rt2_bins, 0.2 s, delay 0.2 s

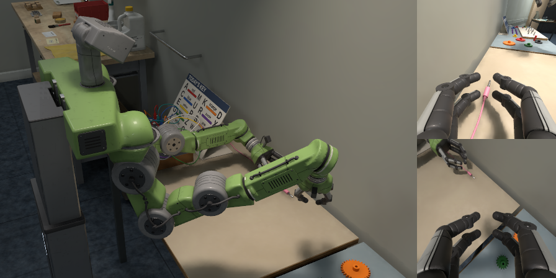R 585 -338 217, 34 40 -85, 76 -65 0, 21, tips 19 -18 147, 18 19 147, -18 18 147, -18 -19 147. L 701 -21 69, 25 -89 -38, -96 -27 0, 21, tips 18 19 147, 18 -19 146, -18 -18 146, -18 19 147. Base. Camera -211 -1219 1051, 39 78 -49, 90 -44 1

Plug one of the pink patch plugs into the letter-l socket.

0 128 128 128 128 128 128 213 128 128 128 128 128 128 128 128 128 128 128 128 130 125 116 128 128 128 212 128 128 128 128 128 128 128 128 128 128 128 128 128 128 128
